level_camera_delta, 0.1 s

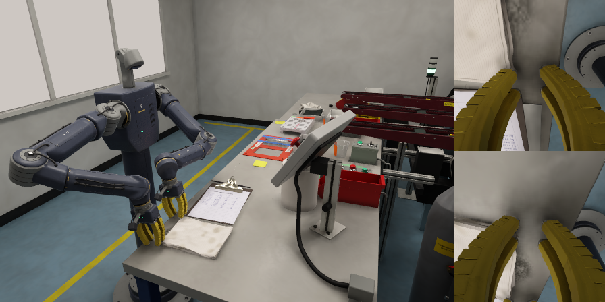R -300 781 980, 17 98 -6, -93 18 33, 28. L -236 782 1160, 14 98 -11, -93 17 32, 28. Camera 1661, -1 38 92, 100 3 0

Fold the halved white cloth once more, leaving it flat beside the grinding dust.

R496488501500500501498 L497487501500500500498
